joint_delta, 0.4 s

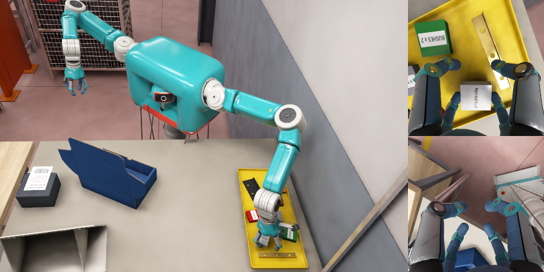R joints 81 106 -68 144 102 -78 -63, 296 -354 166, 13 0 -99, -49 87 -7, 39, tips 0 -26 123, 27 0 123, 0 26 123, -26 0 123. L joints 41 107 -70 89 -87 64 57, 300 714 39, -7 26 -96, 51 84 19, 66, tips 0 38 123, 38 0 123, 0 -42 124, -42 0 124. Torso joints 436. Base. Camera 911 790 1061, -60 -40 -70, -60 79 7

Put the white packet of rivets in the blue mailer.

R500499500499500500500501t500500500i499500500m500500500r500500500 L545559563569518605522485t500500501i500500500m500510498r510500498 B500500500
